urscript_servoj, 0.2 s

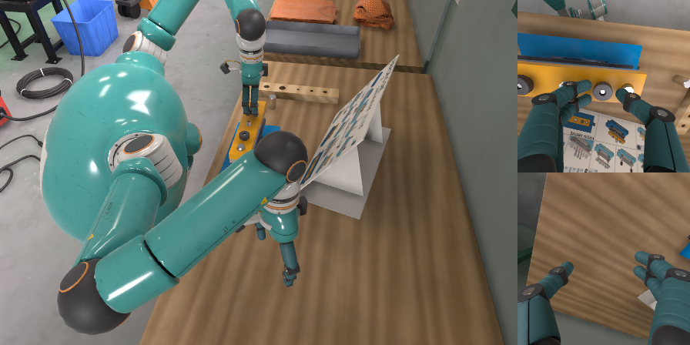R joints 127 130 -78 121 114 -110 -74, 285 -464 213, 0 -1 -100, -11 99 -1, 86, tips 0 -52 145, 12 51 147, -12 51 147. L joints 156 54 -102 120 -52 72 153, 351 41 179, 0 1 -100, 37 93 1, 33, tips 0 26 146, 12 -25 146, -12 -25 147. Torso joints 407. Base. Camera 178 -807 784, 15 69 -71, 97 -23 -1
servoj([2.2179, 2.2655, -1.3527, 2.1166, 1.9978, -1.9144, -1.2870]) # right
rq_move(81) # right
set_thumb([0.000, -0.052, 0.145]) # right
set_index([0.012, 0.051, 0.147]) # right
set_middle([-0.012, 0.051, 0.147]) # right
servoj([2.7173, 0.9499, -1.7846, 2.0880, -0.9094, 1.2529, 2.6635]) # left
rq_move(188) # left
set_thumb([0.000, 0.026, 0.146]) # left
set_index([0.012, -0.025, 0.146]) # left
set_middle([-0.012, -0.025, 0.147]) # left
set_torso([0.407])
set_base([0.000, 0.000, 0.0000])

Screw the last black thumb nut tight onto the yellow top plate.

rq_move(80) # right
servoj([2.7141, 0.9493, -1.7839, 2.0898, -0.9129, 1.2513, 2.6572]) # left
rq_move(190) # left
set_thumb([0.000, 0.023, 0.146]) # left
set_index([0.012, -0.023, 0.146]) # left
set_middle([-0.012, -0.022, 0.147]) # left
set_base([0.000, 0.000, 0.0003])
